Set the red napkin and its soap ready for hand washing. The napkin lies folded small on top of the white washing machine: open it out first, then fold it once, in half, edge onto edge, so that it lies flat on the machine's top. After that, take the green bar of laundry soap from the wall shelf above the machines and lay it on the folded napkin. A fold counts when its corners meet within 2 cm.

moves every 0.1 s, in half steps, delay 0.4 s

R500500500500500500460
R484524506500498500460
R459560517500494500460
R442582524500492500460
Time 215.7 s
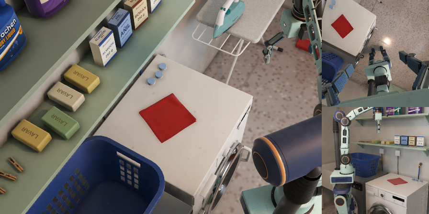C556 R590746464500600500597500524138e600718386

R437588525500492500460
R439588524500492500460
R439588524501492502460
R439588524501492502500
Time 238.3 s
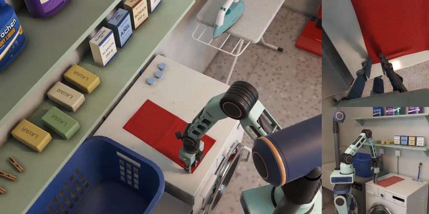C556 R515899440501600501560499580023e547748423

R504486507
R509472513
R513466518
R513468515
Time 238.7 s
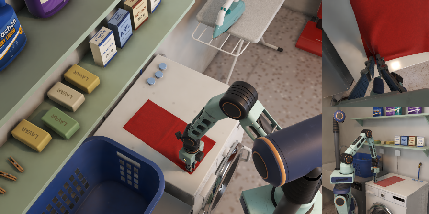C556 R515899440501600501560499580008e546749423

R508480509
hold
hold
hold
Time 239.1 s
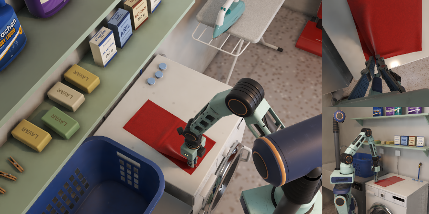C556 R517893443501600501560499580007e550745423

hold
R516480521
R531460542
R543446555
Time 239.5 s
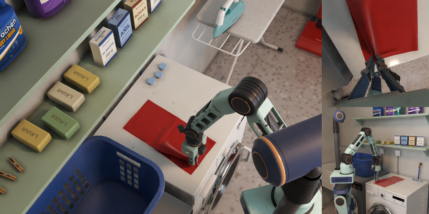C556 R517892444501600501560499580007e553743423

R548442562
R548444564
R551444567500500500500
R553452570
R553460573
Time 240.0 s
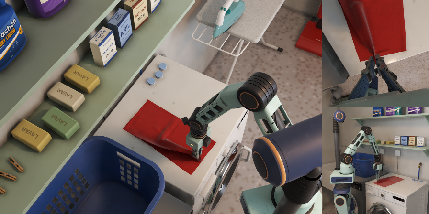C556 R523884451501600501560499580007e561739425

R556480576500500500500
R557498578
R557522575
R553540573
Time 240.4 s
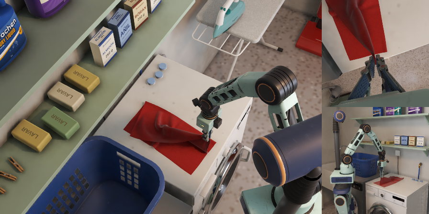C556 R534873466500600501560499580007e573734426

R549554569
R546560566
R545562561
R543564558
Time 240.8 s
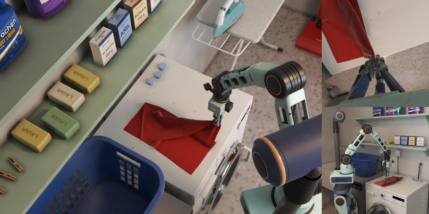C556 R546872482500600500560500580007e580736433

R539560551501500502500
R535554546
R530548540
R522538531502500499511
